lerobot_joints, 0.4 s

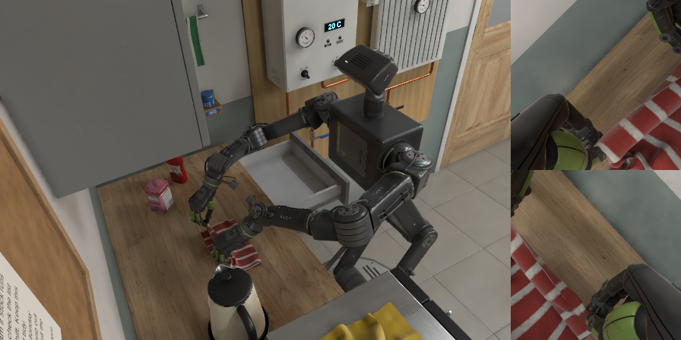R joints 61 31 -53 86 46 -73 27, 613 -143 979, 1 1 -100, 96 27 1, 0, tips 16 46 121, 20 59 125, 5 56 123, -12 53 122, -28 55 109. L joints 96 24 -112 89 46 -47 77, 615 41 978, 19 -4 -98, -95 24 -19, 0, tips 13 -43 124, 22 -50 125, 5 -51 126, -13 -47 122, -28 -49 109. Torso joints 464. Base. Camera 798 879 2002, -28 -73 -62, -90 43 -9
{"right_j1.pos": 60.9, "right_j2.pos": 30.7, "right_j3.pos": -53.1, "right_j4.pos": 86.1, "right_j5.pos": 45.7, "right_j6.pos": -73.2, "right_j7.pos": 27.2, "right_grip.pos": 0, "right_thumb_x.pos": 16.5, "right_thumb_y.pos": 46.2, "right_thumb_z.pos": 121.0, "right_index_x.pos": 20.1, "right_index_y.pos": 58.7, "right_index_z.pos": 125.0, "right_middle_x.pos": 4.5, "right_middle_y.pos": 55.5, "right_middle_z.pos": 123.0, "right_ring_x.pos": -12.4, "right_ring_y.pos": 53.2, "right_ring_z.pos": 121.6, "right_little_x.pos": -27.9, "right_little_y.pos": 55.2, "right_little_z.pos": 109.0, "left_j1.pos": 96.3, "left_j2.pos": 23.5, "left_j3.pos": -112.2, "left_j4.pos": 89.2, "left_j5.pos": 45.8, "left_j6.pos": -47.2, "left_j7.pos": 77.1, "left_grip.pos": 0, "left_thumb_x.pos": 12.8, "left_thumb_y.pos": -43.2, "left_thumb_z.pos": 124.1, "left_index_x.pos": 21.5, "left_index_y.pos": -49.7, "left_index_z.pos": 125.5, "left_middle_x.pos": 5.0, "left_middle_y.pos": -50.6, "left_middle_z.pos": 125.9, "left_ring_x.pos": -12.7, "left_ring_y.pos": -47.1, "left_ring_z.pos": 122.0, "left_little_x.pos": -27.7, "left_little_y.pos": -48.8, "left_little_z.pos": 109.1, "t1.pos": 463.8, "forward.pos": 0.0, "left.pos": 0.0, "turn_left.pos": 0.0}

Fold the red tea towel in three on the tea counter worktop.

{"right_j1.pos": 56.8, "right_j2.pos": 34.1, "right_j3.pos": -53.3, "right_j4.pos": 94.2, "right_j5.pos": 43.9, "right_j6.pos": -73.9, "right_j7.pos": 31.4, "right_grip.pos": 0, "right_thumb_x.pos": 17.8, "right_thumb_y.pos": 60.8, "right_thumb_z.pos": 113.9, "right_index_x.pos": 19.7, "right_index_y.pos": 45.3, "right_index_z.pos": 119.8, "right_middle_x.pos": 3.9, "right_middle_y.pos": 53.4, "right_middle_z.pos": 122.0, "right_ring_x.pos": -12.4, "right_ring_y.pos": 53.2, "right_ring_z.pos": 121.6, "right_little_x.pos": -27.9, "right_little_y.pos": 55.1, "right_little_z.pos": 109.0, "left_j1.pos": 94.5, "left_j2.pos": 25.9, "left_j3.pos": -112.6, "left_j4.pos": 97.0, "left_j5.pos": 38.0, "left_j6.pos": -51.0, "left_j7.pos": 84.5, "left_grip.pos": 0, "left_thumb_x.pos": 19.1, "left_thumb_y.pos": -73.7, "left_thumb_z.pos": 108.6, "left_index_x.pos": 19.1, "left_index_y.pos": -31.5, "left_index_z.pos": 117.1, "left_middle_x.pos": 4.8, "left_middle_y.pos": -40.7, "left_middle_z.pos": 121.0, "left_ring_x.pos": -12.7, "left_ring_y.pos": -47.4, "left_ring_z.pos": 121.8, "left_little_x.pos": -27.5, "left_little_y.pos": -49.5, "left_little_z.pos": 109.1, "t1.pos": 464.9, "forward.pos": 0.0, "left.pos": 0.0, "turn_left.pos": 0.0}
